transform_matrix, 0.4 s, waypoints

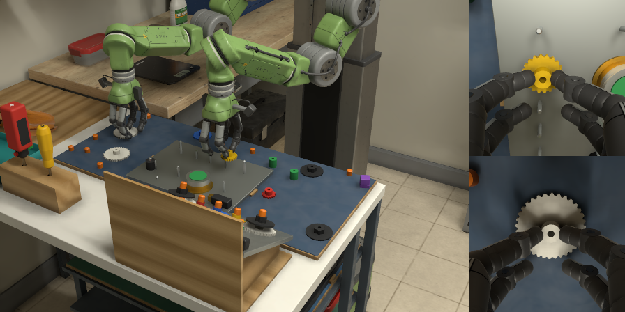R 518 -263 33, 0 0 -100, -99 -12 0, 13, tips 18 -10 146, 18 19 146, -18 22 147, -18 -22 147. L 508 63 79, 0 0 -100, 99 12 0, 12, tips 18 10 147, 18 -18 145, -18 -23 146, -18 23 146. Base. Camera 1470 883 793, -67 -54 -50, -63 78 -1
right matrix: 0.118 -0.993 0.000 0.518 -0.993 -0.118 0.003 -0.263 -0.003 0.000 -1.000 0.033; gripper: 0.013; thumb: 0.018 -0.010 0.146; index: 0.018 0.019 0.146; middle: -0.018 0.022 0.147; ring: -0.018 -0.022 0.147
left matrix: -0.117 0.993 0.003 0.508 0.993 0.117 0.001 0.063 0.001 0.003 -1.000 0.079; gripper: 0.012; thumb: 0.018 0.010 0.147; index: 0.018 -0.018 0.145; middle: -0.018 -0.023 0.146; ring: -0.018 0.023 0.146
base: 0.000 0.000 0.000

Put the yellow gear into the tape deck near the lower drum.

right matrix: 0.117 -0.993 -0.001 0.518 -0.993 -0.117 0.002 -0.263 -0.002 0.000 -1.000 0.032; gripper: 0.000; thumb: 0.018 -0.004 0.144; index: 0.018 0.011 0.144; ring: -0.018 -0.023 0.147
left matrix: -0.117 0.993 -0.002 0.504 0.993 0.117 -0.004 0.053 -0.004 -0.002 -1.000 0.072; gripper: 0.000; thumb: 0.018 0.004 0.144; index: 0.018 -0.010 0.142
